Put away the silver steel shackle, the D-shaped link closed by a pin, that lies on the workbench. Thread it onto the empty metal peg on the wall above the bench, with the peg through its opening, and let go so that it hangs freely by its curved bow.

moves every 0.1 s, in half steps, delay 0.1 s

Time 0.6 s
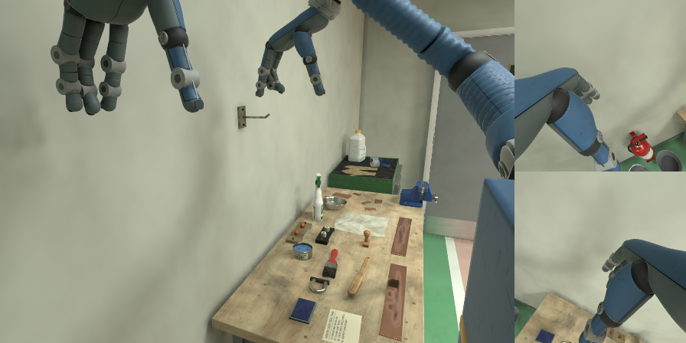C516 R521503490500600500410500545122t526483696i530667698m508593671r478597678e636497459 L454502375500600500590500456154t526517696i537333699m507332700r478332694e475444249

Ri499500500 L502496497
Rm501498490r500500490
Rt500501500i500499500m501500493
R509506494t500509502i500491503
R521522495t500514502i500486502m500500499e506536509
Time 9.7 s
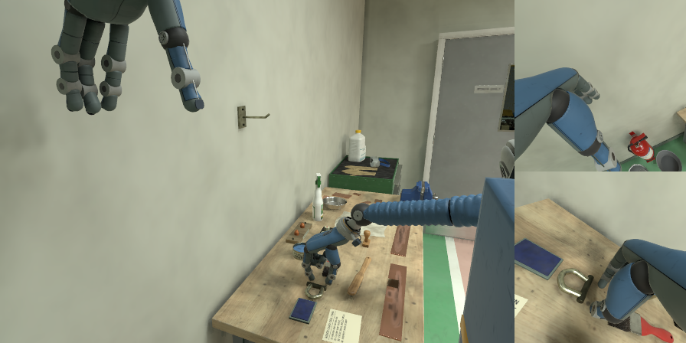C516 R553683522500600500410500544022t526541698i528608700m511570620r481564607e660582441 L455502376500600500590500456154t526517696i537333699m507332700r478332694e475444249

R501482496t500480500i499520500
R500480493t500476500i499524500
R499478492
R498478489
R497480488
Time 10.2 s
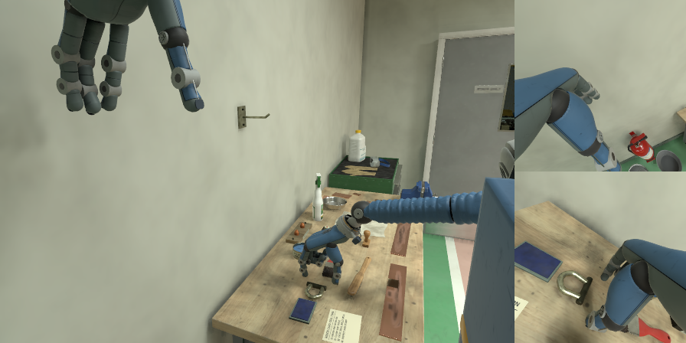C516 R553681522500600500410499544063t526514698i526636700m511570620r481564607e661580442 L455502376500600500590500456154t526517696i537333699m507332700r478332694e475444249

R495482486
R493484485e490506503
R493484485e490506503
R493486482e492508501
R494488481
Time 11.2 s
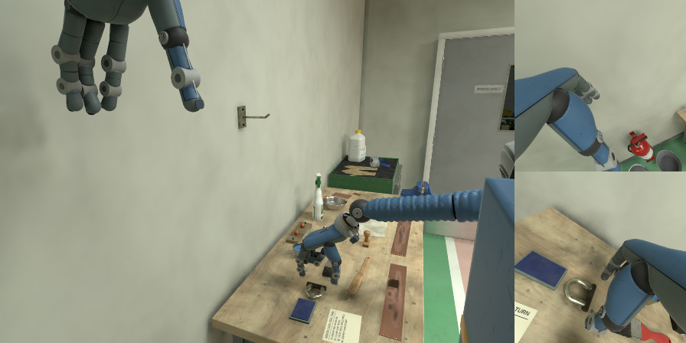C516 R550677517500600500411500545065t526513698i526636700m511570620r481564607e662578442 L455502376500600500590500456154t526517696i537333699m507332700r478332694e475444249

R493498482
R496500485
R497500488
hold
R501498496
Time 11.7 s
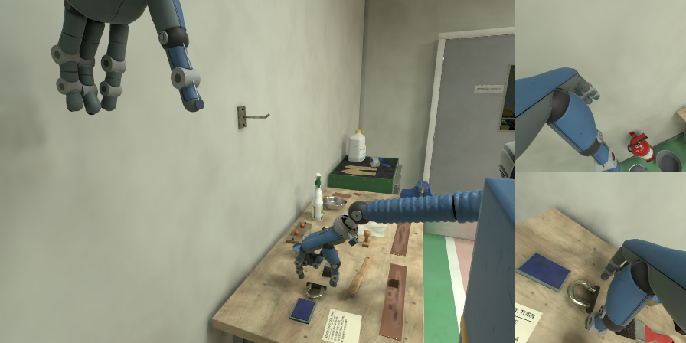C516 R548678515500600500411500545065t526513698i526636700m511570620r481564607e663578441 L455502376500600500590500456154t526517696i537333699m507332700r478332694e475444249

hold
hold
R501498496t500502500
R501502496t501508500i501494500m500500498r500501498e486514502
R501506496t500504500i500498500m499500500r500501500e484518501
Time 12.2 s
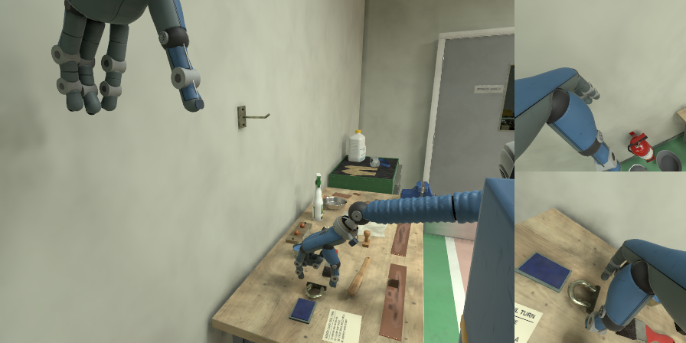C516 R548679515500600500411500545064t526514698i526636700m511570620r481564607e662578441 L455502376500600500590500456154t526517696i537333699m507332700r478332694e475444249

R501508496t501506500i501494500m500500499r500500499e484518501
R502508497t500499500i500500499m500500501r500500501e484516501
R502508497
R502510497500500500500i500502500r500500501
R501510496
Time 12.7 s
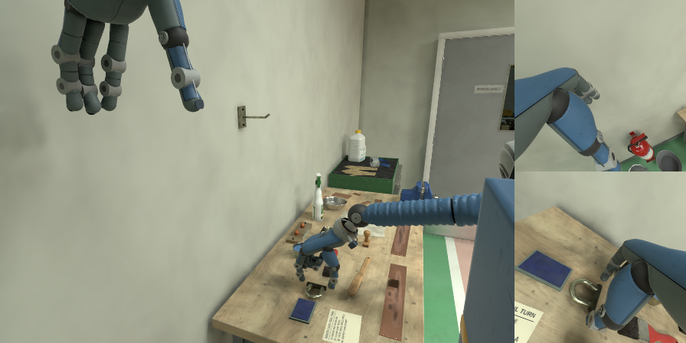C516 R548681515500600500411500545058t526518698i527632699m511570620r481565606e662580441 L455502376500600500590500456154t526517696i537333699m507332700r478332694e475444249

R501508496
R501508496
R504508495
R504510495
R502510497
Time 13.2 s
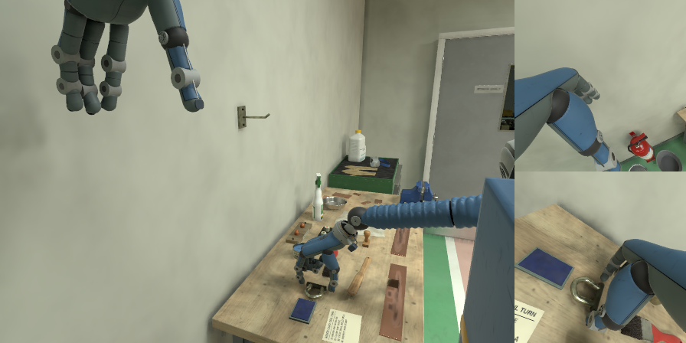C516 R548684515500600500411500545059t526517698i527633700m511570620r481565607e661582441 L455502376500600500590500456154t526517696i537333699m507332700r478332694e475444249

R502494497
Ri499501500
hold
hold
hold
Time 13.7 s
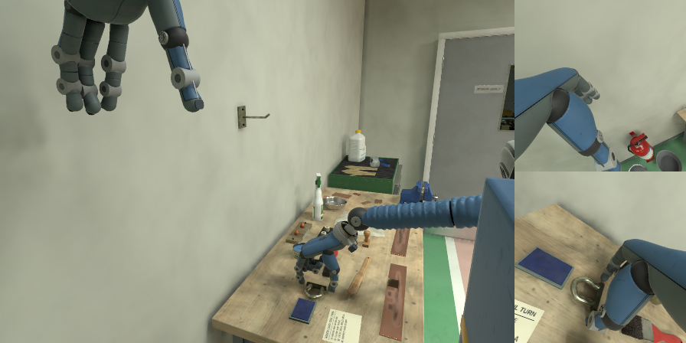C516 R548684515500600500411500545059t526517698i526633700m511570620r481565607e661581441 L454502376500600500590500456154t526517696i537333699m507332700r478332694e475444249

hold
Rt500502500i500497500
Rt500511500i500489500
Rt500511500i500488500
Rt500511500i501488500
Rt500500499i501498500
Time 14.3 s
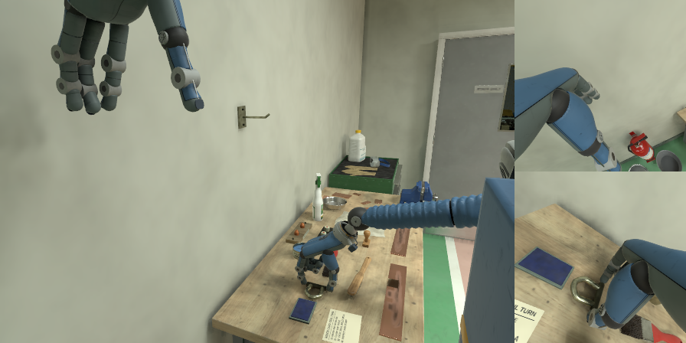C516 R548684515500600500411500545047t526525698i526624700m511570620r481565607e661581441 L455502376500600500590500456154t526517696i537333699m507332700r478332694e475444249

Rt501511498i502487498m500500497r500500497
Rt501523496i503476496m500499495r500500495
Rt502530495i504471494m500499495r500500495
Rm500500495r500500495
Rt502532495i504468494m500500495r500500495
Rm500500495r500501495
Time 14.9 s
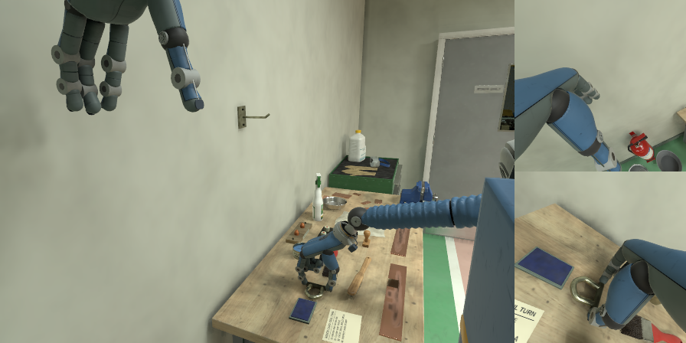C516 R548684515500600500411500545044t527526698i527621699m511570614r481565601e661581441 L455502376500600500590500456154t526517696i537333699m507332700r478332694e475444249

Rt502532494m500500495r500501496
Ri504469494m500500495r500501496
Rm500500495r500501496
Rm500501496r500501496
R501492496
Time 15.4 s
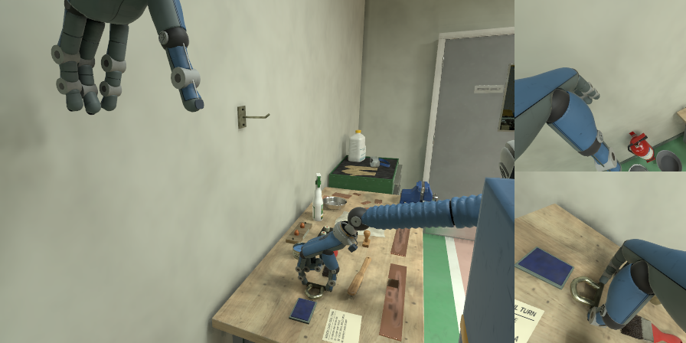C516 R548684515500600500411500545044t526526698i527621700m511570605r481566593e661581441 L455502376500600500590500456154t526517696i537333699m507332700r478332694e475444249

R501482496m500502497r500502498
R501464496
R502440497498504503500e508480506
R503418500495508511500e517480500
R504394501489514519500e527488487
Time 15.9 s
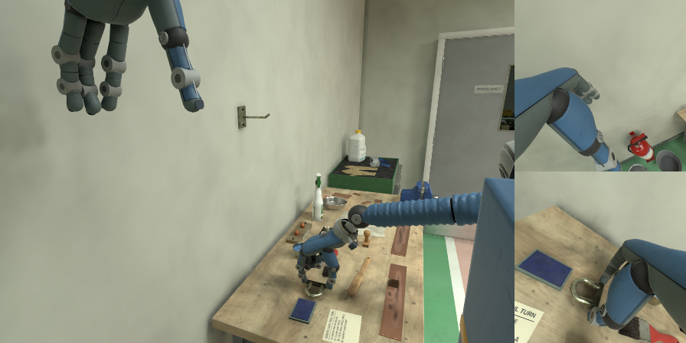C516 R548679515499600500411499546045t526526698i527621700m511572601r481569590e664578441 L454502376500600500590500456154t526517696i537333699m507332700r478332694e475444249

R504378501485520527500e532498476
R503366502482524531500e532508469
R503360502480528535500e531514468
R500360503480528535500e525518469
R498358503478528536500e520520470
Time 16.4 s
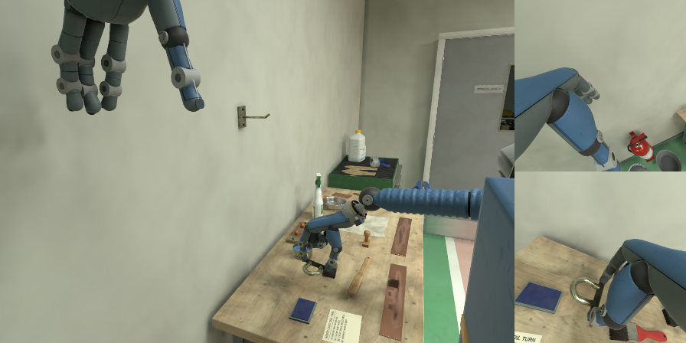C516 R548658515481598494419488557045t526526698i527621700m511572601r481569590e671579435 L455502376500600500590500456154t526517696i537333699m507332700r478332694e475444248

R496358505478528536500e515520473
R494356508480528537500e509520477
R494358505480528537500e507520480
R492358507480526537500e502520484
R491360506480526537500e498520486
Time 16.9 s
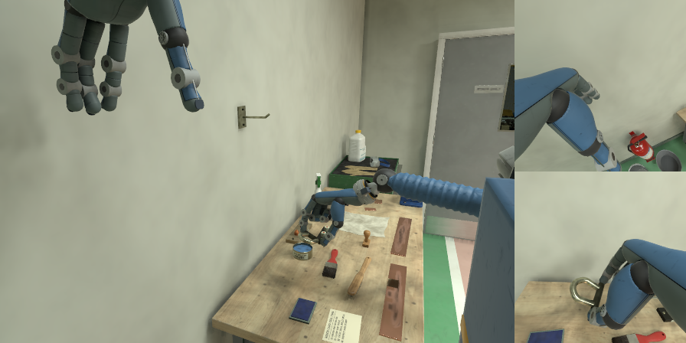C516 R546630517456589488436478574045t526526698i527621700m511572601r481569590e676583427 L455502376500600500590499456154t526517696i537333699m507332700r478332694e474444249

R488360506480526537500t504532494e495518489
R487360508480528537500e493518492
R484362508482528539500e491518496
R484362508482528539500e488518499
R482364507482528539500e483518503
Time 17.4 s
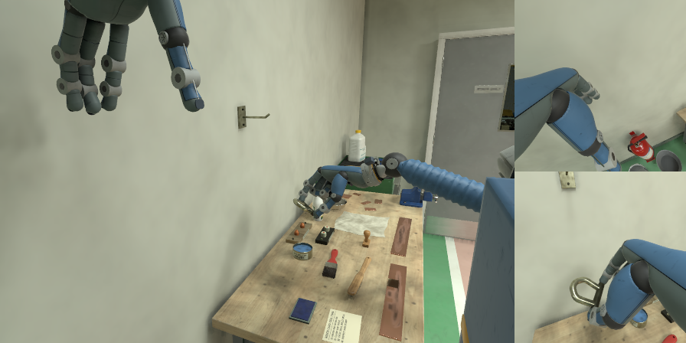C516 R542602519433573488458476587045t526526698i527621700m511572601r481569590e677587423 L455502376500600500590500456154t526517696i537333699m507332700r478332694e474444249

R480362507482526539500e477518508
R477364508482526539500e472520511
R474366508482528539500e465520517
R471368509483528537500e477500525
R468368509484528538500e475492531
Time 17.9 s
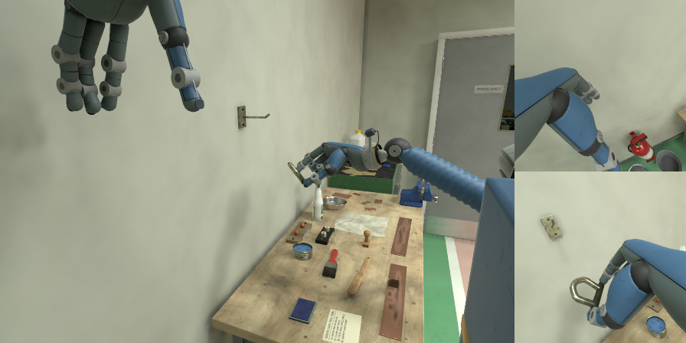C516 R537575522415552494482480596045t526526698i527621700m511572601r481569590e674591423 L455502376500600500590500456154t526517696i537333699m507332700r478332694e475444249

R466366510484528538500e480474540
R462368512484528538500e482462549
R459374512483526537500e475458554
R459388512485524534500e476452557
R460404510488520531500e478448553
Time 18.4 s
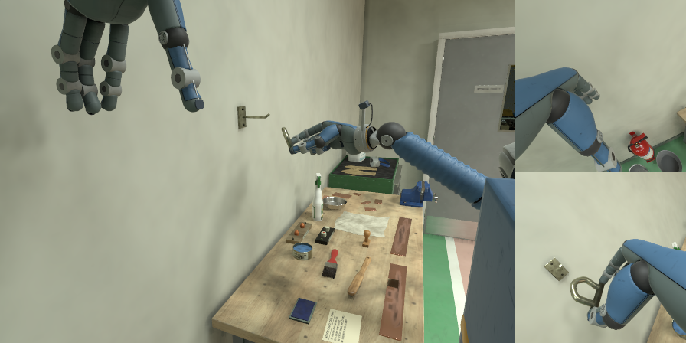C516 R529549526405529508505491599045t526526698i527621700m511572601r481569590e670587430 L455502376500600500590500456154t526517696i537333699m507332700r478332694e475444249

R467426508491516523500e481452546
R476444505494512518500e481466536
R487466501
hold
hold
